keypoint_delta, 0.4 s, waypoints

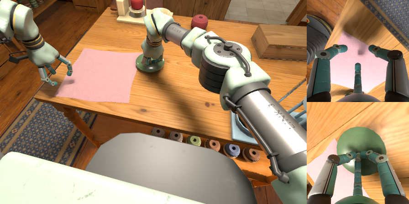R -14 501 576, -11 93 35, 30 37 -88, 14, tips 0 -13 146, 13 7 146, -15 8 146. L -388 473 449, 0 100 1, -80 0 60, 60, tips 0 38 147, 33 -19 146, -33 -19 147. Camera 1333, 0 83 56, 100 0 0

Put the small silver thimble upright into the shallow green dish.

R500510500505505489497495513t500504498i494496497m505497498 L500500500497500503504500497t500501500i500500500m500500500
